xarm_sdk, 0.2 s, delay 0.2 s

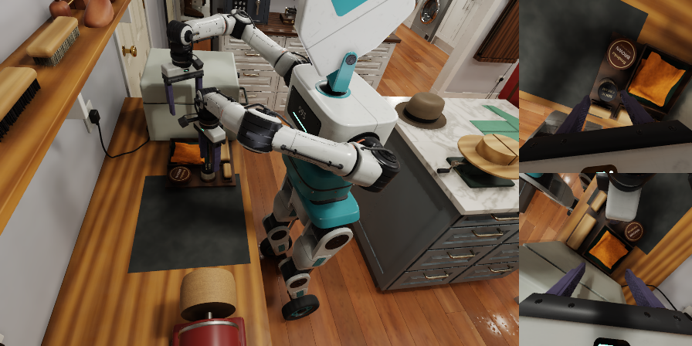R 449 -300 230, 0 0 -100, 94 35 0, 95. L 396 -136 103, 0 0 -100, 35 -94 0, 73. Base. Camera 529 623 830, -29 -65 -71, -95 30 11
right.set_servo_cartesian([449.4, -300.3, 230.2, 180.0, -0.2, 110.5])
right.set_gripper_position(629)
left.set_servo_cartesian([395.9, -135.6, 103.3, -179.9, -0.2, 20.5])
left.set_gripper_position(487)
base.move(0.0, 0.0, 0.0)

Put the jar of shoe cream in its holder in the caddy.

right.set_servo_cartesian([449.1, -300.0, 230.4, 180.0, -0.2, 110.5])
left.set_servo_cartesian([346.2, -82.8, 153.0, -179.9, 0.1, 20.5])
left.set_gripper_position(574)
